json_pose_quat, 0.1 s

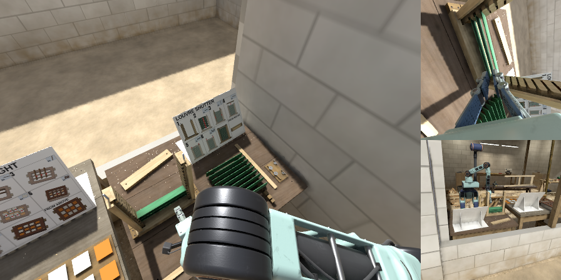R 472 257 179, 77 -4 -64, 64 0 77, 12. Base. Camera 225 285 948, 50 -34 -79, -55 -83 1
{"arm": {"position": [0.472, 0.257, 0.179], "rotation": [0.313, 0.646, 0.635, 0.286], "gripper": 0.012}, "base": [0.000, 0.000, 0.000]}

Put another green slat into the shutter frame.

{"arm": {"position": [0.464, 0.206, 0.166], "rotation": [0.276, 0.670, 0.653, 0.221]}}
